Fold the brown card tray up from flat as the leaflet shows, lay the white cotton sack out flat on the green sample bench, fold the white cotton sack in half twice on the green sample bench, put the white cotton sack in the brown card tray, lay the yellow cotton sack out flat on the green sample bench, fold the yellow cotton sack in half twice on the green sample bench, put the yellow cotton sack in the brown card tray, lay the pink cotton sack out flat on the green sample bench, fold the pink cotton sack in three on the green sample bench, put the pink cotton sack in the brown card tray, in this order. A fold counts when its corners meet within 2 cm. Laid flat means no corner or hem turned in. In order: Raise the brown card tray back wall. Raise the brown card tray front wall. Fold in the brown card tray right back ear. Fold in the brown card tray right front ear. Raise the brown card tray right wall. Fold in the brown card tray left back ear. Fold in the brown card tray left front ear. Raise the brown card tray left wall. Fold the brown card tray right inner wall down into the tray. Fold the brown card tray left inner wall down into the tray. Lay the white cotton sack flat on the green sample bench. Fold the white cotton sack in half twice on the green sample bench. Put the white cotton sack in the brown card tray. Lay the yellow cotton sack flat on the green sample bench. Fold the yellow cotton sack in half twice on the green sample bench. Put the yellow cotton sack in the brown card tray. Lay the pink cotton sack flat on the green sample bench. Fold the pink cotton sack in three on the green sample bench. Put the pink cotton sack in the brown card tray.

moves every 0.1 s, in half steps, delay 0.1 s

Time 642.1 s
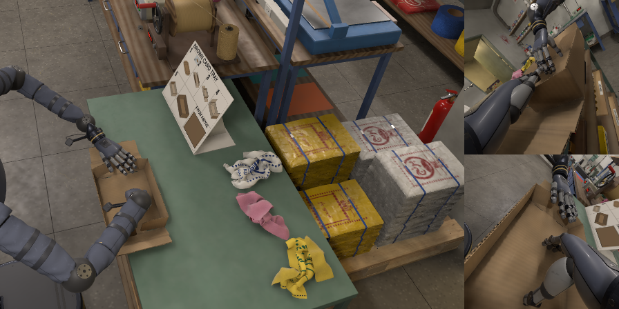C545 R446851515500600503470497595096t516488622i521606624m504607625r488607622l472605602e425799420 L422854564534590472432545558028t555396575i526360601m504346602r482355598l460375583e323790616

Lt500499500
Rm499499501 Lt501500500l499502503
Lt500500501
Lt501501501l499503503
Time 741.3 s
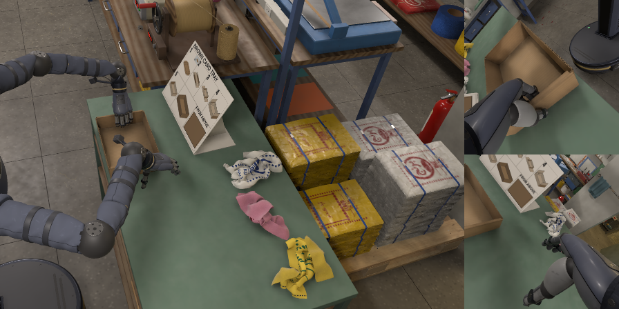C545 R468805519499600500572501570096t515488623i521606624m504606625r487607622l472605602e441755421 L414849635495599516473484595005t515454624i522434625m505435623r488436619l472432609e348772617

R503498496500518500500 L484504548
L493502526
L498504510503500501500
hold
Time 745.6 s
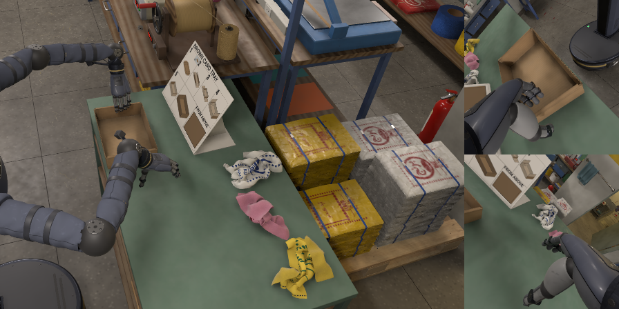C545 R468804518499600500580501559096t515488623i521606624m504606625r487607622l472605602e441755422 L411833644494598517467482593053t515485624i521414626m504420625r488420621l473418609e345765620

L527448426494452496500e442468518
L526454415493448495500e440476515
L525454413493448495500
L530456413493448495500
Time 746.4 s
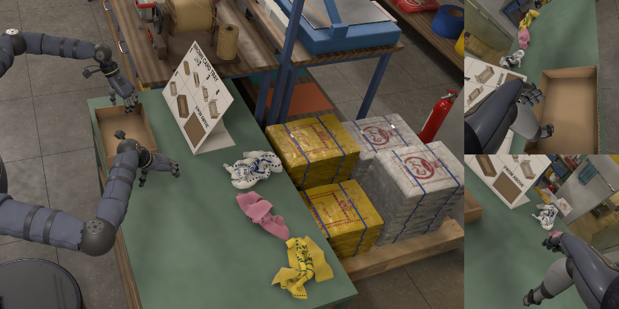C545 R468804518499600500580501559096t515488623i521606624m504606625r487607622l472605602e441755422 L423811610493600504413492549050t515485624i521420625m504420625r488420621l473418609e328756625

L545482403496448493500e542482494
Re499500498 L543482404498448492500e554484491
L542480407499450494500e567490486
L535484424497458495500
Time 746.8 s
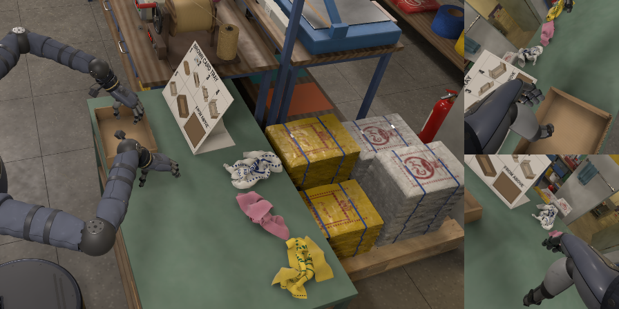C545 R468804518499600500580501560096t515488623i521606624m504606625r487607622l472605602e441755422 L432807589497600501401497513050t515485624i521420625m504420625r488420621l473418609e336753623

L527488443498470496500
L514494470499482498500
L502498490499494498500
hold
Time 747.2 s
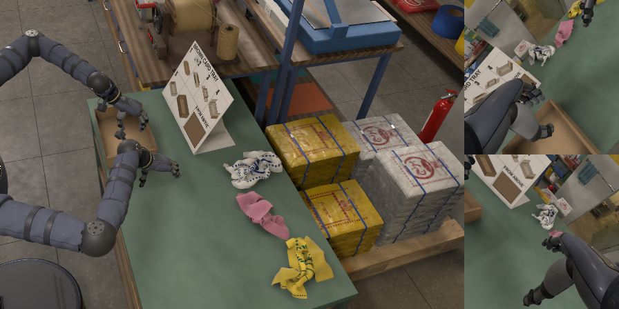C545 R468804518499600500580501559096t515488623i521606624m504606625r487607622l472605602e441755422 L438805576500600500401500490050t515485624i521420625m504420625r488420621l473418609e347752620

hold
hold
L502500499
hold
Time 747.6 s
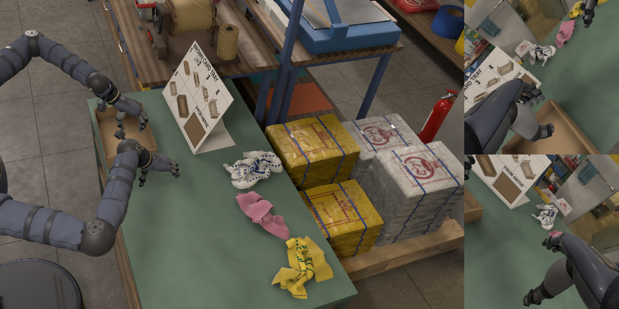C545 R468804518499600500580501560096t515488623i521606624m504606625r487607622l472605602e441755422 L438805576500600500401500490050t515485624i521420625m504420625r488420621l473418609e347753620

L496496497
L495496498
hold
hold
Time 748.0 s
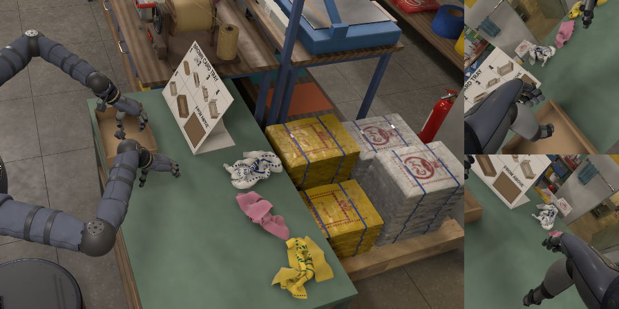C545 R468804518499600500580501559096t515488623i521606624m504606625r487607622l472605602e441755422 L438804576500600500401500490050t515485624i521420625m504420625r488420621l473418609e347752620

hold
hold
L499500498
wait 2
B500500494
B500500483
B500500469
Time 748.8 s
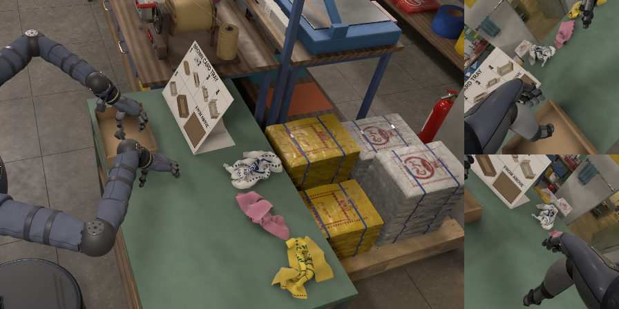C545 R468804517499600500581501559096t515488623i521606624m504606625r487607622l472605602e440755422 L438804575500600500400500490050t515485624i521420625m504420625r488420621l473418609e347752620

R502500495500502500500 B500500458
L502498495 B500500448
B500500440
R499500498 L501500497 B500500432
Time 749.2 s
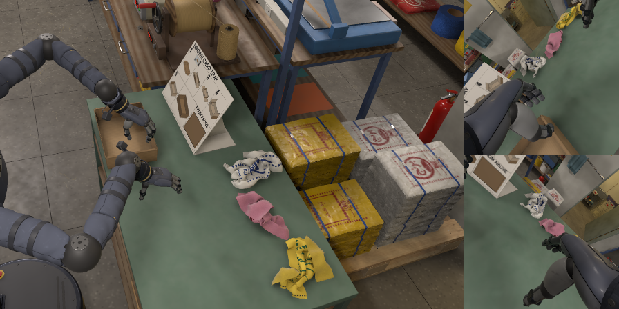C545 R471804500499600500588501548096t515488623i521606624m504606625r487607622l472605602e432755408 L448804561500600499400500502050t515485624i521420625m504420625r488420621l473418609e363752616

B500500427
B500500424
R499498498 B500500424
B500500424
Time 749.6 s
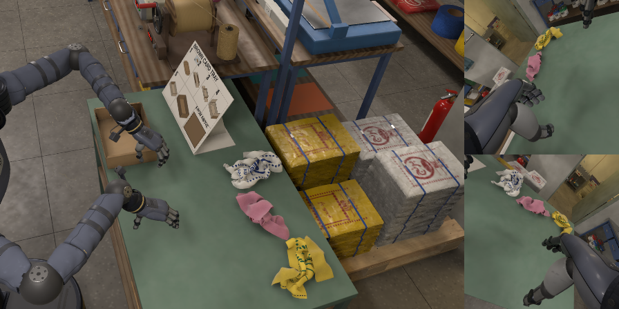C545 R471804467499600500596501528096t515488623i521606624m504606625r487607622l472605602e413755386 L462804532500600499403500524050t515485624i521420625m504420625r488420621l473418609e391752604

L500498500 B500500427
B500500432
B500500439
L499500503 B500500448
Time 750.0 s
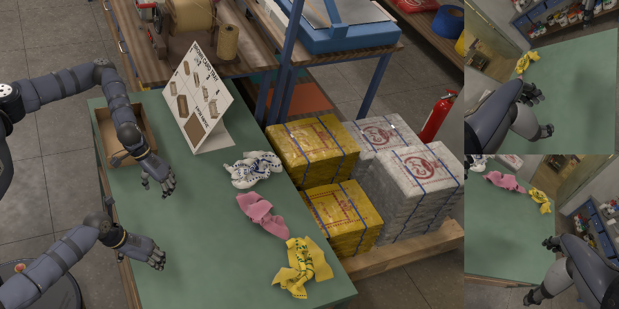C545 R465804438499600500600501509096t515488623i521606624m504606625r487607622l472605602e389755369 L468804503500600500409500542050t515485624i521420625m504420625r488420621l473418609e416752586

B500500458
R500500504 B500500469
L500500504 B500500481
L500500504 B502500493
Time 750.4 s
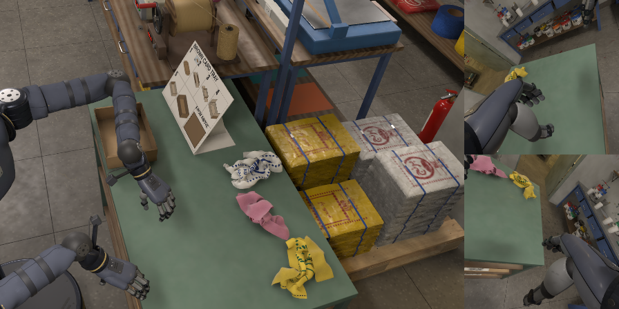C545 R455804416499600501600501493096t515488623i521606624m504606625r487607622l472605602e373755361 L469804480500600500417500556050t515485624i521420625m504420625r488420621l473418609e429752573

R502500504 L500500504 B511500499
B525500501
L506504499501500502500 B539500500
B548500500
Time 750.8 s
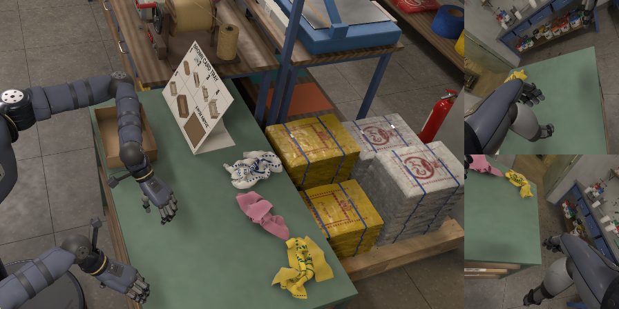C545 R458803414500600500600500492096t515488623i521606624m504606625r487607622l472605602e377755359 L473803478501600499418501557050t515485624i521420625m504420625r488420621l473418609e435752570

B550500499
B545500499
B533500499
B517500500
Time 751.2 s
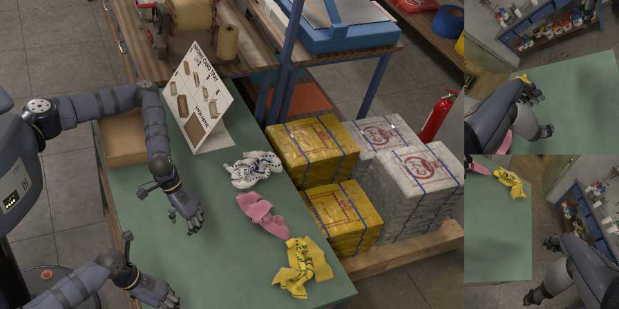C545 R480805406499600501600501492096t515488623i521606624m504606625r487607622l472605602e396755352 L495805470499600500418499557050t515485624i521420625m504420625r488420621l473418609e454752563

B504500506
B499500518
B499500534
R503500505500498500500 B500500549
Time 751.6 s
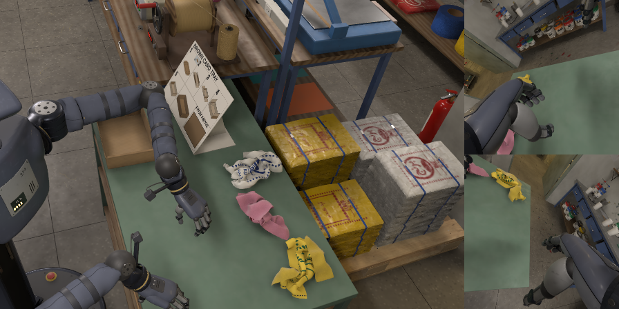C545 R484804408499600501600501494096t515488623i521606624m504606625r487607622l472605602e403755352 L497804471499600500417499555050t515485624i521420625m504420625r488420621l473418609e456752564

L509506504 B500500560
B500500567
L496498505 B500500570
B500500570
